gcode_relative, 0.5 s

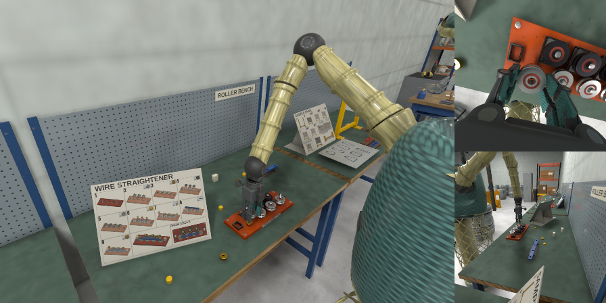R 563 -163 92, 0 0 -100, -35 -94 0, 49. Base. Camera 290 603 808, 41 -79 -46, -88 -47 2

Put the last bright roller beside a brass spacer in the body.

G91 G1 X0.3 Y-0.7 Z-34.2 A0.0 B0.0 C0.0 S38.9
